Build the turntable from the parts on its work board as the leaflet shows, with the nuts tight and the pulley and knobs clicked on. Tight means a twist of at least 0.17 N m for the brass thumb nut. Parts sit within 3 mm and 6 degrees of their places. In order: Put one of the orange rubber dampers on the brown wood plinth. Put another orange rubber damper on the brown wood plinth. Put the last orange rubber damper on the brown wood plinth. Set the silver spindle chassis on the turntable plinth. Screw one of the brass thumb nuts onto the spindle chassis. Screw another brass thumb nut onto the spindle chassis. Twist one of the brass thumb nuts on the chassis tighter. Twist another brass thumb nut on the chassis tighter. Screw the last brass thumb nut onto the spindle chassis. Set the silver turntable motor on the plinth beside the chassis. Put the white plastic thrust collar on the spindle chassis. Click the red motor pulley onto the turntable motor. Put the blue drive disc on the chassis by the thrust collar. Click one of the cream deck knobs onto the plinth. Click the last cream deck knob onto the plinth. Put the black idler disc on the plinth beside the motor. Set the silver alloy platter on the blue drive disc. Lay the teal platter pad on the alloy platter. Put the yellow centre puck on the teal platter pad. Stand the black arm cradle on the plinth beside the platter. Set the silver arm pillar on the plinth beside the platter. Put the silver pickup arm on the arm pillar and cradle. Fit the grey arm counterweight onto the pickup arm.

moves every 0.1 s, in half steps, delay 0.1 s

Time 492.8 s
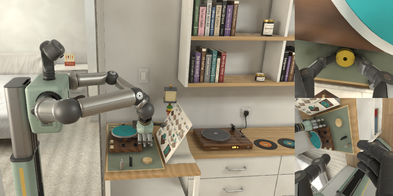C518 R502654570499579561502561421050t500465645i523533647m500533647r477533646e430596497 L503731703501600497481503598033t500529645i523403634m500478646r477399630e442624730

Li500501501r500506505
Lt500494499r500506505
L499500498
L499484498i500501501r500501501e503486498
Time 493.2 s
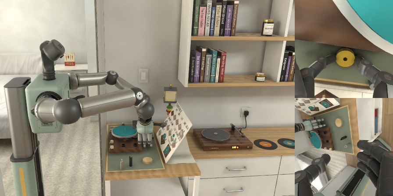C518 R502654570499579561502561421050t500465645i523533647m500533647r477533646e430596497 L503731703501600497481503598032t500528645i523405636m500479646r477405636e442624730

L499462498
L497432500
L493410503
L481400505
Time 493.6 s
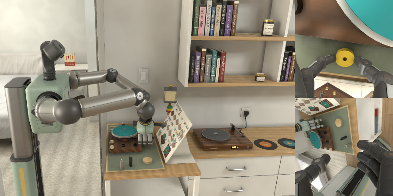C518 R502654570499579561502561421050t500465645i523533647m500533647r477533646e429596497 L503724702501600496482504598032t500527645i523406636m500478646r477407637e441619731

L467400506500502500500
L443418512500506500500
L420440518500512500500e448458550
L402466522500516503500e440474556
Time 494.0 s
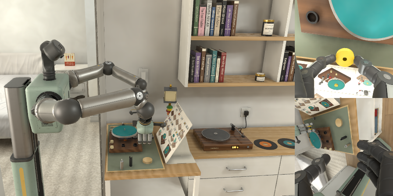C518 R502654570499579561502561421050t500465645i523533647m500533647r477533646e429596497 L497704704502600496484504599031t500527645i523406636m500478646r477407637e433608739

L393484524500516503500e433494561
L403496523498514501500e437504553
L419498521498512501500e446504541
L440498515501508502500e463500524
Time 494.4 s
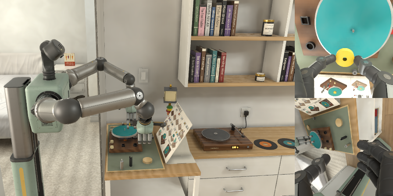C518 R502654570499579561502561421050t500465645i523533647m500533647r477533646e430596497 L476699708501600496495504600031t500527645i523406636m500478646r477407637e418605752

L456496509501504502500e474504518
L475496504e488500507
Le498500501
hold
